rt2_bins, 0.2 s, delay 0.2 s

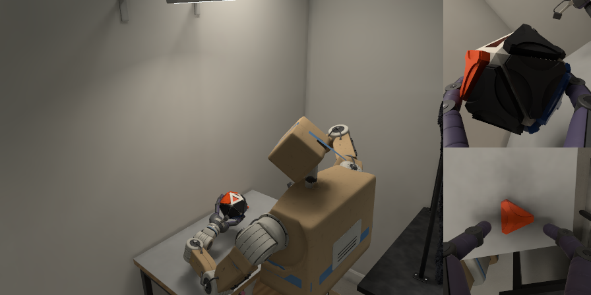R 286 -362 44, -1 -2 -100, -22 -97 2, 66, tips 0 -41 146, 0 41 147. L 457 -64 152, 21 -97 15, -71 -25 -66, 115, tips 0 64 148, 0 -68 148. Base. Camera -529 935 1020, 67 -64 -38, -71 -70 -5

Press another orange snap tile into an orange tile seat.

0 128 128 122 128 128 128 136 128 132 129 128 124 128 128 128 128 128 128 128 52 128 128 128 128 128 128 128 128 128
